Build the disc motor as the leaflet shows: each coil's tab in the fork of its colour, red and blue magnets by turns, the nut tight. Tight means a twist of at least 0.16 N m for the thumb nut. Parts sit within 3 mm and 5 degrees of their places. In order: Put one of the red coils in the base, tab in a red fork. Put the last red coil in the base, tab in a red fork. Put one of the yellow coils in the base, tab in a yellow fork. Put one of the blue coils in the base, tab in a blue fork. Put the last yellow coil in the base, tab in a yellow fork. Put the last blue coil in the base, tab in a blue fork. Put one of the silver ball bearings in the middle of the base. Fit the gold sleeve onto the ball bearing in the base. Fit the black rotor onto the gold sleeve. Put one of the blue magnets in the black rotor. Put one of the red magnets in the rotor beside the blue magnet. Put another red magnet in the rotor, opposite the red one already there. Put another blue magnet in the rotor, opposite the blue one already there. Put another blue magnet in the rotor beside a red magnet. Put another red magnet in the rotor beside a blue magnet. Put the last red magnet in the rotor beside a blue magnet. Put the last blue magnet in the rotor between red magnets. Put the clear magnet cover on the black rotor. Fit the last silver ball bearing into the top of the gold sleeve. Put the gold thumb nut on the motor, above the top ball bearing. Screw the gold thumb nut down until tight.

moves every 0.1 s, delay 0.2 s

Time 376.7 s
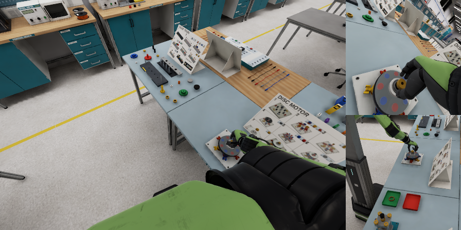C556 R589682326501600498528502596040t515519625i524574626m507574625r490540566e615586254 E478556

R500499500500481501500
R500500500501481501500
R500500500501481500500
R499500499502481500500
R499500499503482500500
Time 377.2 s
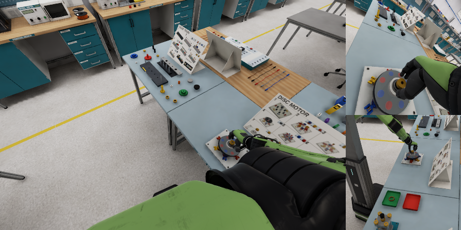C556 R589682325501600499492501600040t515519625i524574626m507574625r490540566e618580257 E478556

R500499499502489500500
R500499500501496500500
hold
hold
hold
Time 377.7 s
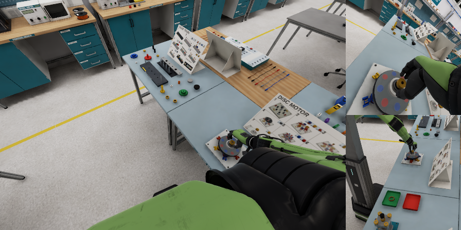C556 R589682325501600502470498596040t515519625i524574626m507574625r490540566e618578258 E478556

hold
Rt500506500i500493500m500495500
hold
Ri499493500m500495500
Rt500505500i499493500m500495500
Rt500505500i500493500m500495500
Rt500505500i500493500m500495500
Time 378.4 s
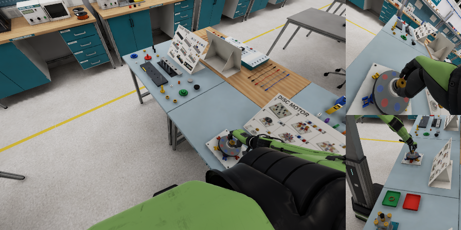C556 R589682325501600502471498596028t515525625i524567626m507569625r490540566e618578258 E478556

Rt500499500i500498499m500495500
Rm500495500
R500500500499504500500t500503499i500497499m500499500
R500500499498511501500t501512497i499492498m500497498
R500500499498517501500t501519495i498489497m499495497r500500497
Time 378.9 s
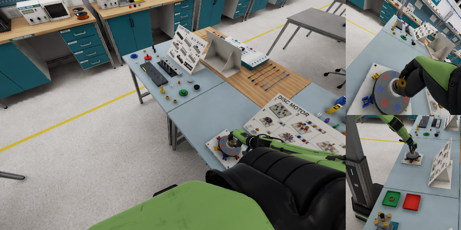C556 R589682325501600502472498596023t515525625i524563626m507563626r490540566e618578258 E478556

R500500500498519500500t502518495i498489497m499493497
R501500500499518499500i498489497r500500497
R500500500499518500500i498488497m500493497r500500497
R500500500500518500500t503518495m500493497
R500499500500518500500t504518495r500500497
